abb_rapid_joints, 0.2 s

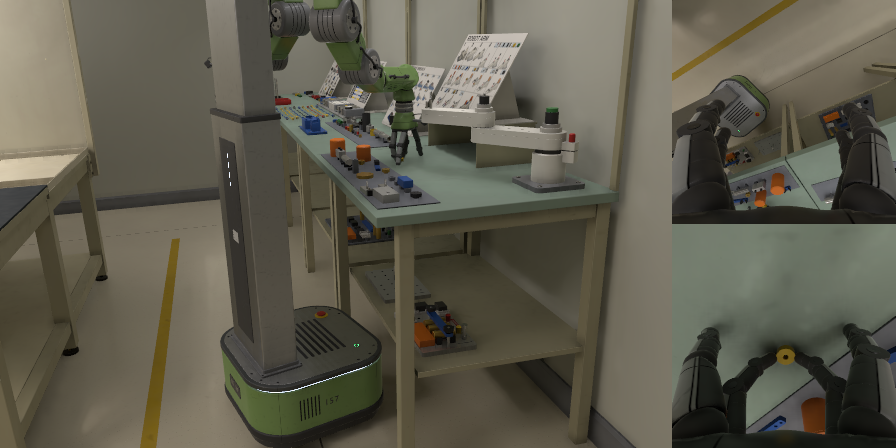R joints -32 -2 36 52 147 104 -27, 436 27 798, 0 0 -100, -89 -45 0, 126, tips 19 -80 145, 18 74 147, -18 20 147, -18 -17 148. L joints 100 -28 67 77 111 159 -123, 22 539 992, 0 0 -100, 68 73 0, 126, tips 18 74 147, 18 -74 147, -18 -74 147, -18 74 147. Torso joints 810. Base. Camera -659 -1601 1196, 43 85 -30, 88 -46 -4
T_ROB_R: MoveAbsJ [-32.2,-1.9,35.7,52.0,147.4,103.8,-27.3], vmax, fine, tool0;
T_ROB_R: g_MoveTo 126.1;
T_ROB_R: Set_thumb [18.5,-80.4,144.8];
T_ROB_R: Set_index [18.4,74.2,146.7];
T_ROB_R: Set_middle [-18.4,20.0,147.4];
T_ROB_R: Set_ring [-18.4,-16.9,147.6];
T_ROB_L: MoveAbsJ [100.0,-27.5,67.1,77.0,110.7,158.8,-122.6], vmax, fine, tool0;
T_ROB_L: g_MoveTo 126.1;
T_ROB_L: Set_thumb [18.4,74.0,146.6];
T_ROB_L: Set_index [18.4,-74.1,146.5];
T_ROB_L: Set_middle [-18.4,-74.1,146.5];
T_ROB_L: Set_ring [-18.4,74.0,146.6];
Set_torso [809.9];
Set_base [0.0,0.0,0.0];

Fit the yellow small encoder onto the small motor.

T_ROB_R: MoveAbsJ [-32.2,-1.8,35.2,52.0,147.9,102.9,-26.9], vmax, fine, tool0;
T_ROB_R: Set_thumb [18.5,-79.6,145.0];
T_ROB_R: Set_index [18.4,73.5,146.4];
T_ROB_R: Set_middle [-18.4,17.8,146.7];
T_ROB_R: Set_ring [-18.4,-14.1,146.8];
T_ROB_L: MoveAbsJ [100.0,-27.6,67.1,77.0,110.7,158.8,-122.6], vmax, fine, tool0;
Set_base [0.0,-0.1,0.0];
